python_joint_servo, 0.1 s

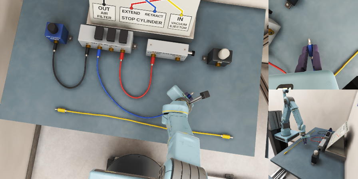R joints 18 29 9 128 75 -26 142, 532 -146 76, 44 -37 -81, -65 -76 0, 14. Torso joints 512. Camera 389 55 1105, 14 2 -99, 14 -99 0
arm.servo_j([0.315, 0.500, 0.159, 2.227, 1.317, -0.448, 2.484])
arm.gripper.move(0.014)
torso.move(0.512)

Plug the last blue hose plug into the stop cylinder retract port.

arm.servo_j([0.341, 0.524, 0.197, 2.176, 1.197, -0.368, 2.399])
arm.gripper.move(0.000)
